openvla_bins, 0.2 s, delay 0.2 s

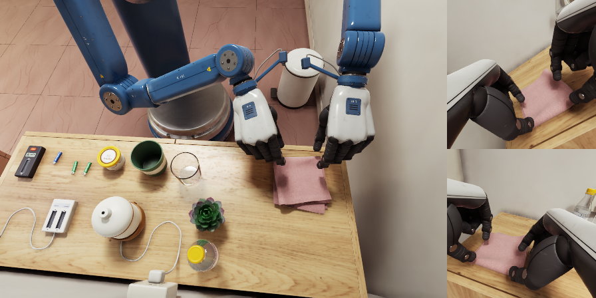R 163 7 652, 51 58 63, -9 77 -63, 23, tips 21 35 176, 22 98 178, 9 62 105, -14 57 94, -30 56 85. L 273 16 644, -5 64 77, 10 -76 64, 23, tips 21 -35 177, 22 -97 178, 9 -62 105, -14 -57 94, -30 -56 85. Camera 671, -4 -44 -90

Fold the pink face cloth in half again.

125 123 119 132 128 127 42 128 128 128 128 128 128 128 128 128 128 128 128 128 128 128 129 123 119 132 129 129 43 128 128 128 128 128 128 128 128 128 128 128 128 128 128 128
